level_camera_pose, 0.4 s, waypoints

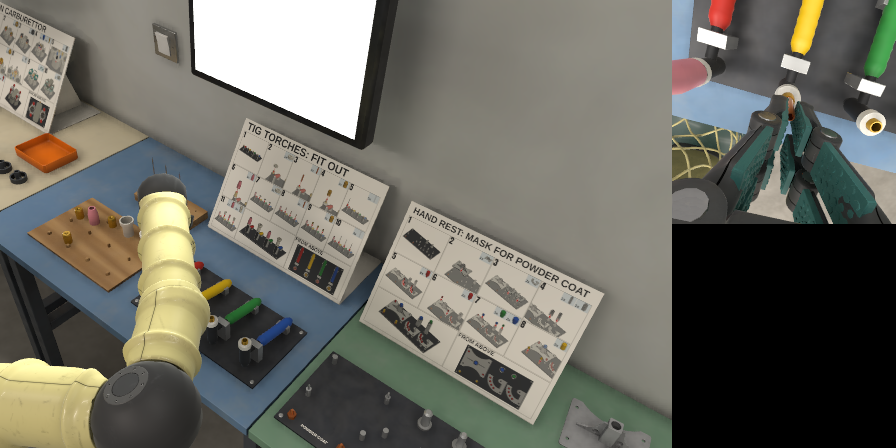R -244 893 818, 0 100 0, 82 0 -58, 7. Base. Camera 1026, 6 64 76, 100 -10 0
R439723454500600500582500442007 B500500500

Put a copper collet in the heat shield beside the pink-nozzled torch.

R439724454500600500582500442000
